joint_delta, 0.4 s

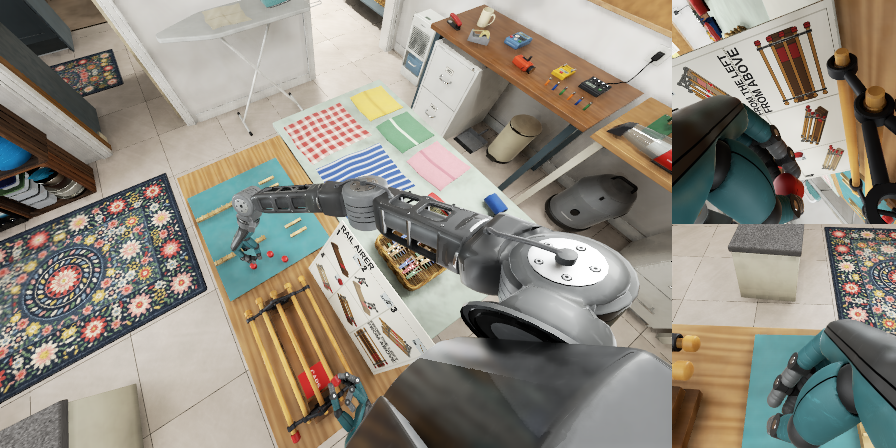R joints 58 11 -77 43 98 -63 -27, 552 -24 985, -52 4 -86, 50 82 -26, 5, tips 15 37 124, 23 57 125, 6 57 125, -10 40 66. L joints -3 52 -104 121 -97 -55 6, 110 52 1023, 98 -14 -17, 18 95 26, 14, tips 16 -33 124, 25 -60 125, 7 -63 125, -10 -42 56. Torso joints 591. Base. Camera 201 -45 1733, 28 -31 -91, -74 -67 0

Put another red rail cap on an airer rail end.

R455498448608453586609501t500500500m500500499r500500500 L484555426380300437542487t502474490i497513495m500513494r500501500 B500500500
